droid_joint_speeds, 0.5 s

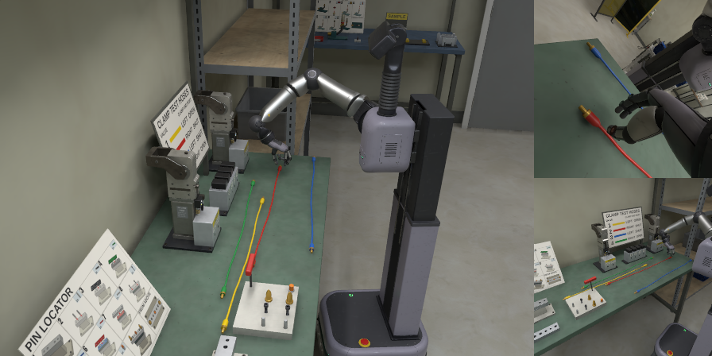R joints 121 41 29 89 140 87 30, 404 -243 902, -2 -1 -100, -98 18 2, 22, tips 13 22 105, 20 57 105, 5 57 105, -9 34 56. Torso joints 770. Base. Camera 563 1704 1893, -5 -88 -48, -100 5 1

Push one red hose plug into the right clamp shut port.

[-0.04, 0.01, -0.01, -0.05, -0.01, 0.00, -0.04, 0.73, 0.000, 0.000, 0.000, 0.000, 0.000, 0.000, 0.000, 0.000, 0.000, 0.000, 0.000, 0.000, 0.000, 0.000, 0.000, 0.000]
